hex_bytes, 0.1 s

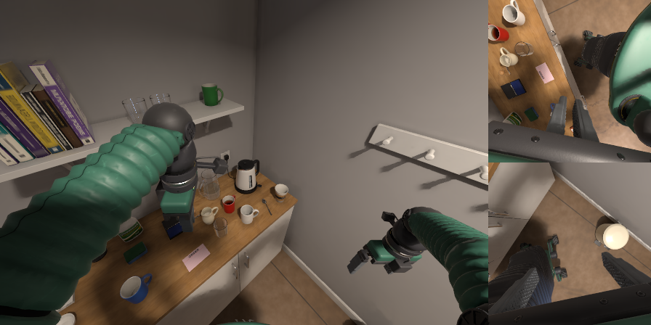R 406 593 204, 0 100 0, 100 0 0, 110. L -140 370 229, -10 100 -1, 8 0 -100, 13. Base. Head 0 38. Camera 931, 0 61 79, 100 0 0

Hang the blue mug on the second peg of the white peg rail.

80080080080080080000075A7D88FE7E979F785D00800800800800800
